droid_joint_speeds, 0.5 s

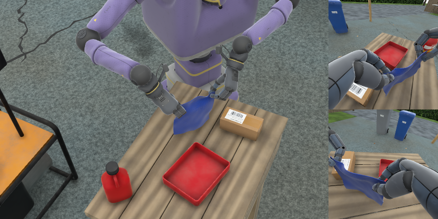R joints 3 65 -4 108 77 -58 26, 433 -380 971, -12 44 -89, 99 0 -14, 0, tips 27 31 106, 26 47 105, 7 47 105. L joints 71 -6 -92 72 49 -40 90, 445 -231 968, -30 -60 -74, -95 28 15, 0, tips 27 -32 105, 26 -46 105, 7 -46 105. Torso joints 409. Camera 1289 -881 2112, -58 30 -75, 52 85 -6

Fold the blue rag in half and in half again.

[-0.24, 0.00, 0.05, 0.08, -0.06, 0.12, 0.02, 1.00, 0.000, 0.000, 0.000, 0.000, 0.000, 0.000, 0.000, 0.000, 0.000, -0.04, 0.02, -0.06, 0.13, -0.13, -0.11, 0.13, 1.00, 0.000, 0.000, 0.000, 0.000, 0.000, 0.000, 0.000, 0.000, 0.000, 0.000]
